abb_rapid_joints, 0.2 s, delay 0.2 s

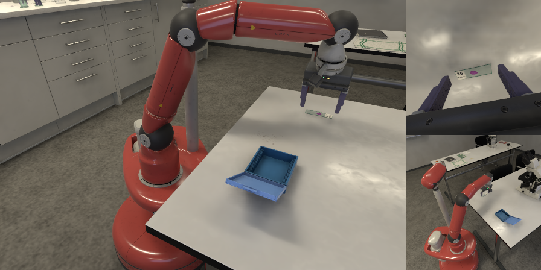R joints -38 17 28 78 6 81 109, 272 460 39, -18 18 -97, -70 -71 0, 84. Torso joints 195. Camera 832 -53 368, -81 23 -54, 28 96 0
MoveAbsJ [-38.1,17.3,28.1,78.5,5.8,81.0,108.6], vmax, fine, tool0;
g_MoveTo 83.8;
Set_torso [195.0];

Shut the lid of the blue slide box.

MoveAbsJ [-30.4,14.1,24.8,75.2,5.0,90.2,99.3], vmax, fine, tool0;
g_MoveTo 75.8;
